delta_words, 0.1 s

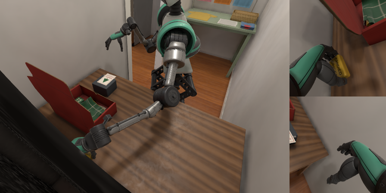R -206 511 1016, -14 99 0, -99 -14 -7, 90, tips 15 -6 125, 21 99 126, 3 99 125, -12 100 121, -28 100 105. L -241 626 270, -6 99 -8, 98 4 -21, 70, tips 15 -3 124, 21 -87 125, 4 -88 125, -12 -88 122, -28 -83 109. Base. Camera 694, 3 70 71, 100 -4 0

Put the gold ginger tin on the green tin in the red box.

R right 0 close 1t500499500i500499500m500500500r500500500l500501500 L right 35 up 9 near 11 close 15t500477499i499513499m500507499r500504500l500500500 B500500500
